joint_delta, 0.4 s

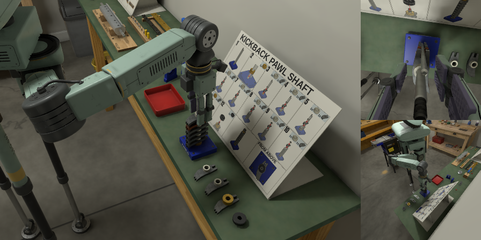R joints 75 110 -75 107 -67 95 9, 660 -129 143, 4 2 -100, 45 -89 0, 44. Torso joints 619. Base. Camera 545 -843 761, 7 74 -67, 100 -9 0

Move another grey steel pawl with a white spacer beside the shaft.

R501498498503498498501481 B500500500
